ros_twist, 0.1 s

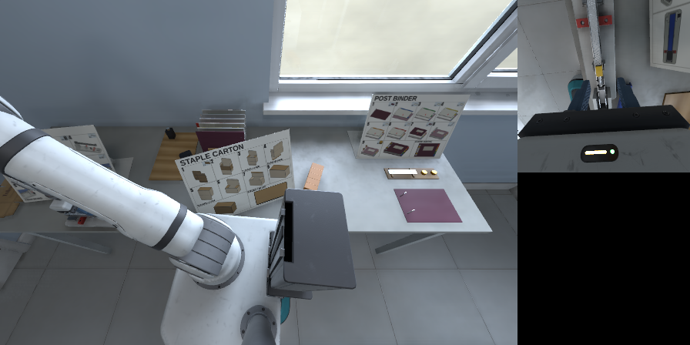R 572 -141 114, 0 0 -100, 7 -100 0, 44. Base. Head -85 58. Camera -70 81 793, 5 -53 -85, -100 -9 0

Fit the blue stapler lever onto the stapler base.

twist: {linear: {x: -0.008, y: -0.011, z: 0.046}, angular: {x: 0.00, y: 0.00, z: 0.00}}
gripper: {position: 0.046}
cmd_vel: {linear: {x: 0.000, y: 0.000}, angular: {z: 0.00}}
head: {pan: 0.00, tilt: 0.00}
